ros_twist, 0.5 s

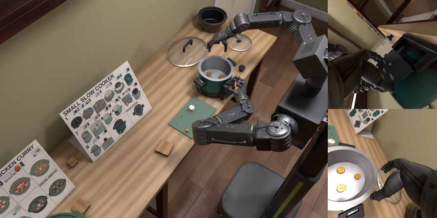R 562 -200 200, 0 0 -100, 87 50 0, 70, tips 13 -2 104, 20 81 105, 6 81 106, -9 34 55, -19 34 49. L 415 -111 116, 97 -23 4, 23 97 7, 76, tips 12 5 105, 20 -83 105, 6 -83 106, -9 -36 47, -18 -35 42. Base. Camera 29 1014 1399, 36 -49 -80, -81 -59 0

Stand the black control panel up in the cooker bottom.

right_twist: {linear: {x: 0.000, y: 0.000, z: 0.000}, angular: {x: 0.00, y: 0.00, z: 0.00}}
right_gripper: {position: 0.071}
right_thumb: {thumb_x: 0.000, thumb_y: 0.000, thumb_z: 0.000}
right_index: {index_x: 0.000, index_y: 0.000, index_z: 0.000}
right_middle: {middle_x: 0.000, middle_y: 0.000, middle_z: 0.000}
right_ring: {ring_x: 0.000, ring_y: 0.000, ring_z: 0.000}
right_little: {little_x: 0.000, little_y: 0.000, little_z: 0.000}
left_twist: {linear: {x: 0.004, y: 0.003, z: -0.012}, angular: {x: -0.07, y: 0.01, z: -0.09}}
left_gripper: {position: 0.061}
left_thumb: {thumb_x: 0.000, thumb_y: 0.000, thumb_z: 0.000}
left_index: {index_x: 0.000, index_y: 0.000, index_z: 0.000}
left_middle: {middle_x: 0.000, middle_y: 0.000, middle_z: 0.000}
left_ring: {ring_x: 0.000, ring_y: 0.000, ring_z: 0.000}
left_little: {little_x: 0.000, little_y: 0.000, little_z: 0.000}
cmd_vel: {linear: {x: 0.000, y: 0.000}, angular: {z: 0.000}}
